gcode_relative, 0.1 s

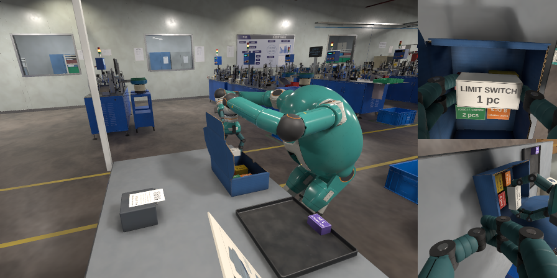R 484 -60 969, 7 74 -67, 5 66 74, 0, tips 0 2 141, 12 0 144, -12 0 144. L 502 139 910, -1 0 -100, -99 -13 1, 70, tips 0 45 145, 12 -42 146, -12 -42 146. Base. Camera 752 1057 1304, -15 -93 -33, -99 17 -3

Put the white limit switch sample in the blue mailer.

T2 G91 G1 X0.4 Y-2.0 Z-16.8 A0.2 B0.0 C-0.5 S55.1
